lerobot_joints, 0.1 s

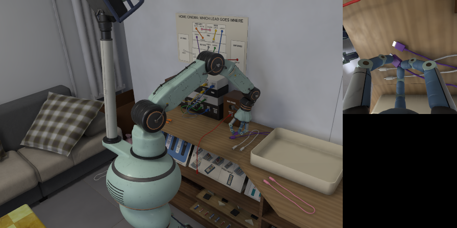R joints 13 52 76 11 57 25, 526 -99 52, -17 17 -97, 68 -69 -24, 15, tips 0 -25 145, 8 7 137, -8 7 137. Torso joints 277. Base. Camera -715 -866 923, 61 65 -45, 70 -71 -7
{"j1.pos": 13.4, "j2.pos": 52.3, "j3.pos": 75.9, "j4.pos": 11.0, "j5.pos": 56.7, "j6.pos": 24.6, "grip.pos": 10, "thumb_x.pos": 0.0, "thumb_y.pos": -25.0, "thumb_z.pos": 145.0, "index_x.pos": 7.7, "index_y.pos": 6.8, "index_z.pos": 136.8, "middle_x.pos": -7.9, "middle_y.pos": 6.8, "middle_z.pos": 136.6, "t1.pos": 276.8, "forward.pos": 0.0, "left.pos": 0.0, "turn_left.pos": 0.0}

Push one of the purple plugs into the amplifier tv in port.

{"j1.pos": 13.6, "j2.pos": 51.9, "j3.pos": 76.3, "j4.pos": 11.4, "j5.pos": 56.5, "j6.pos": 24.9, "grip.pos": 0, "thumb_x.pos": 0.0, "thumb_y.pos": -5.2, "thumb_z.pos": 134.4, "index_x.pos": -2.7, "index_y.pos": -0.8, "index_z.pos": 128.7, "middle_x.pos": 2.1, "middle_y.pos": -2.1, "middle_z.pos": 128.4, "t1.pos": 276.8, "forward.pos": 0.0, "left.pos": 0.0, "turn_left.pos": 0.0}
